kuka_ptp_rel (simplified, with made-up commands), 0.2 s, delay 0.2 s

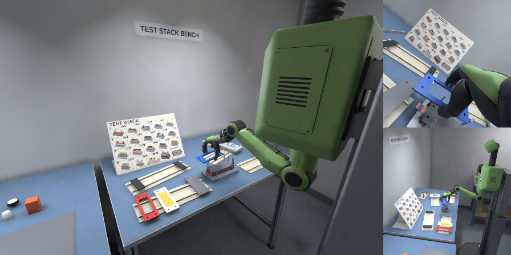R joints -5 1 121 -71 1, 467 -158 130, 14 0 -99, 99 -1 14, 53, tips 14 13 124, 23 81 125, 7 81 126, -10 43 56. Torso joints 829. Base. Camera -82 449 559, 71 -62 -32, -65 -76 1

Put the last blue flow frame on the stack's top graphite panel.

GRIP(38.7)
SET_base({forward 1.1, left 0.0, turn_left -2.99})
